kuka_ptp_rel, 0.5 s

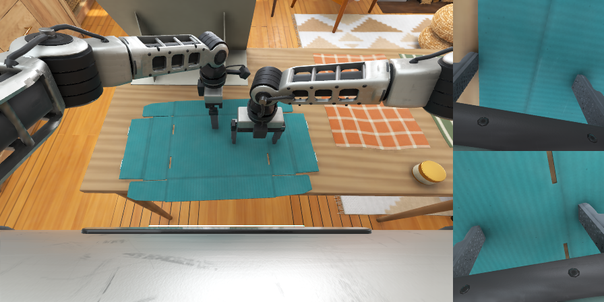R joints 69 26 -102 94 -110 71 -107, 400 -83 15, -1 0 -100, 0 -100 0, 110. L joints 71 6 -100 54 83 -71 -40, 507 34 16, -3 0 -100, -100 1 3, 110. Torso joints 450. Base. Head 0 63. Camera 101 0 523, 46 0 -89, 0 -100 0

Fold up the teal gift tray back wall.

R: PTP_REL {A1 -0.12, A2 -0.18, A3 -0.02, A4 -0.40, A5 0.05, A6 -0.12, A7 -0.19}
L: PTP_REL {A1 3.11, A2 11.50, A3 -0.78, A4 22.60, A5 -4.92, A6 -0.28, A7 12.43}
L: GRIP(109.9)
